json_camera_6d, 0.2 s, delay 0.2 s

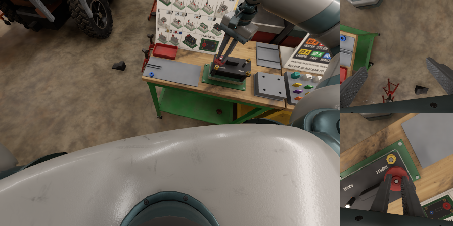R 258 -279 567, -1 36 93, -63 -73 27, 21. L -369 -364 417, 0 36 93, -98 16 -6, 128. Head -10 69. Camera 554, 0 -36 -93
{"right": {"position": [0.258, -0.279, 0.567], "rotation": [-0.774, 0.590, -0.230, -0.633, -0.725, 0.272], "gripper": 0.021}, "left": {"position": [-0.369, -0.364, 0.417], "rotation": [0.175, 0.919, -0.354, -0.984, 0.163, -0.064], "gripper": 0.128}, "head": [-0.176, 1.201]}

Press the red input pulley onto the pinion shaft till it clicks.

{"right": {"position": [0.259, -0.278, 0.567], "rotation": [-0.774, 0.590, -0.229, -0.633, -0.725, 0.272], "gripper": 0.031}, "left": {"position": [-0.369, -0.364, 0.417], "rotation": [0.175, 0.919, -0.353, -0.985, 0.163, -0.064], "gripper": 0.128}, "head": [-0.176, 1.201]}
